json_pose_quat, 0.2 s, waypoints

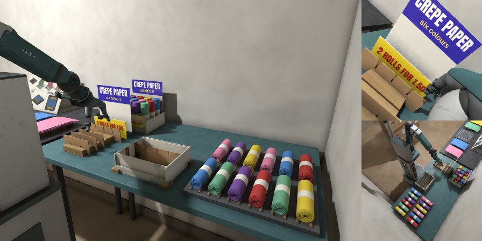R 79 -494 104, 2 -6 -100, -2 -100 6, 71, tips 15 -12 123, 16 105 124, 6 44 74. Base. Camera -649 171 432, 43 -84 -32, -89 -45 0
{"arm": {"position": [0.079, -0.494, 0.104], "rotation": [0.032, 0.999, -0.011, 0.010], "gripper": 0.071, "thumb": [0.015, -0.012, 0.123], "index": [0.016, 0.105, 0.124], "middle": [0.006, 0.044, 0.074]}, "base": [0.000, 0.000, 0.000]}

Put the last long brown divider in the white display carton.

{"arm": {"rotation": [0.032, 0.999, -0.010, 0.012], "gripper": 0.072, "thumb": [0.015, -0.012, 0.124], "middle": [0.006, 0.043, 0.075]}, "base": [0.045, 0.000, 0.002]}
